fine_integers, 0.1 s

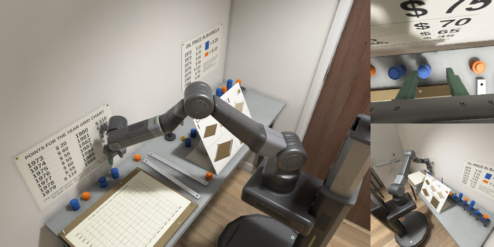R 703 351 87, 26 0 -97, -1 -100 0, 50. Base. Camera -81 882 1011, 46 -63 -62, -80 -60 1
70325,35070,8741,31121,-115,4062,5031,0,0,0

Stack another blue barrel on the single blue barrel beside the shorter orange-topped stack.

70438,37013,7058,31186,-50,4067,5031,8,-7,-3
